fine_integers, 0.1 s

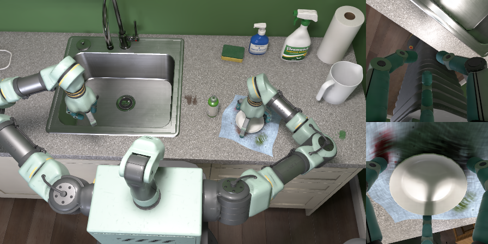R 463 -327 924, 0 0 -100, -83 -56 0, 128, tips 0 -72 147, 63 36 147, -62 36 147. L 344 242 1139, 0 0 -100, 91 -42 0, 34, tips 0 25 147, 22 -12 147, -22 -12 147. Camera -235 -117 2169, 48 4 -88, 4 -100 -2
46300,-32667,92412,27738,-14708,-22,12845,0,-7248,14657,6284,3597,14664,-6190,3637,14672,34388,24190,113919,-26494,-16860,8,3423,0,2523,14673,2175,-1248,14663,-2173,-1244,14663

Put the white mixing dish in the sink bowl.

45928,-31365,92275,27623,-14917,-30,12815,0,-7146,14658,6181,3596,14685,-6291,3552,14671,34391,24207,113918,-26501,-16865,14,3413,0,2497,14601,2216,-1289,14630,-2215,-1285,14630
